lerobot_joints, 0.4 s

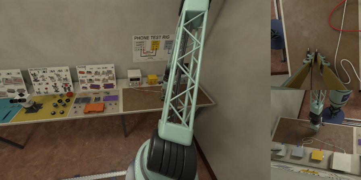R joints 59 49 119 0 11 -100, 367 -565 24, 0 0 -100, 65 -76 0, 11. Torso joints 180. Base. Camera 40 154 830, 53 -49 -69, -68 -73 0
{"j1.pos": 59.2, "j2.pos": 49.3, "j3.pos": 119.3, "j4.pos": 0.3, "j5.pos": 11.5, "j6.pos": -100.4, "grip.pos": 6, "t1.pos": 180.0, "forward.pos": 0.0, "left.pos": 0.0, "turn_left.pos": 0.0}

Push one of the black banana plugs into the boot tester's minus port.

{"j1.pos": 59.0, "j2.pos": 48.3, "j3.pos": 119.1, "j4.pos": 0.3, "j5.pos": 12.6, "j6.pos": -98.6, "grip.pos": 0, "t1.pos": 180.0, "forward.pos": 0.0, "left.pos": -0.1, "turn_left.pos": 0.0}
